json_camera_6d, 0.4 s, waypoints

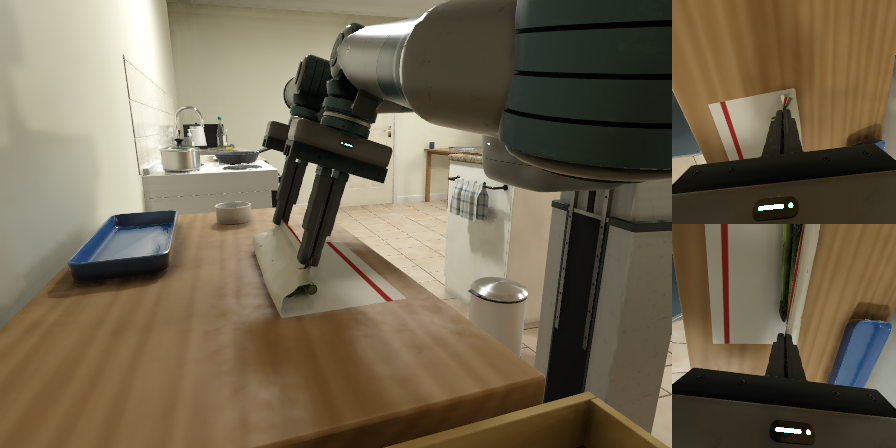R -102 -11 742, -28 95 14, -91 -21 -35, 2. L -36 41 532, -28 95 14, -91 -21 -35, 2. Base. Camera 235, -2 -97 -24
{"right": {"position": [-0.102, -0.011, 0.742], "rotation": [0.303, 0.225, -0.926, -0.912, -0.213, -0.350], "gripper": 0.002}, "left": {"position": [-0.036, 0.041, 0.532], "rotation": [0.307, 0.220, -0.926, -0.911, -0.213, -0.353], "gripper": 0.002}, "base": [0.000, 0.000, 0.000]}

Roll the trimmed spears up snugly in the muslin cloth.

{"right": {"position": [-0.093, -0.002, 0.747], "rotation": [0.303, 0.229, -0.925, -0.898, -0.258, -0.358], "gripper": 0.003}, "left": {"position": [-0.026, 0.051, 0.538], "rotation": [0.308, 0.225, -0.924, -0.896, -0.257, -0.361], "gripper": 0.003}, "base": [0.000, 0.000, 0.000]}
